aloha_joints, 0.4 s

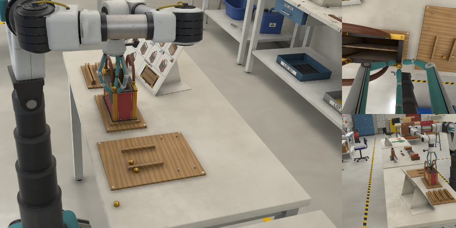R joints 93 19 -102 117 -94 79 41, 317 40 160, 1 0 -100, -53 -85 0, 25, tips 0 -19 200, 17 10 199, -16 10 200. Torso joints 481. Base. Camera -138 -1256 909, 41 75 -53, 90 -43 8
[1.615, 0.331, -1.780, 2.044, -1.635, 1.385, 0.709, 0.14, 0.000, -0.019, 0.200, 0.017, 0.010, 0.199, -0.016, 0.010, 0.200, 0.481, 0.000, 0.000, 0.000]

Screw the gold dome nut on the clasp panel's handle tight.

[1.614, 0.332, -1.780, 2.046, -1.635, 1.384, 0.705, 0.10, 0.000, -0.014, 0.200, 0.013, 0.008, 0.199, -0.012, 0.007, 0.200, 0.481, 0.000, 0.000, 0.000]
